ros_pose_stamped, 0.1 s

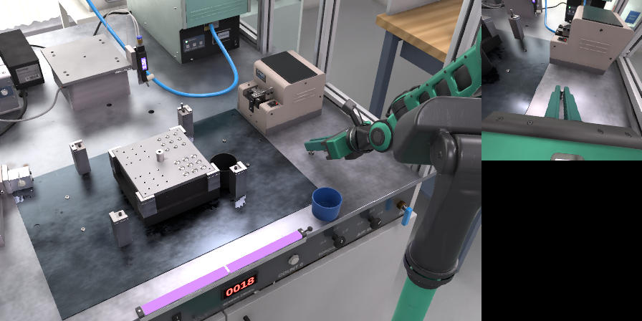R 803 402 27, 49 62 -61, 78 -62 0, 9. Camera -258 352 878, 74 17 -66, 23 -97 1
pose: {position: {x: 0.8029, y: 0.4024, z: 0.0271}, orientation: {x: -0.809, y: -0.390, z: -0.397, w: 0.192}}
gripper: {position: 0.0090}

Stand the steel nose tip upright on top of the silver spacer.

pose: {position: {x: 0.8022, y: 0.4031, z: 0.0359}, orientation: {x: -0.808, y: -0.390, z: -0.397, w: 0.191}}
gripper: {position: 0.0000}
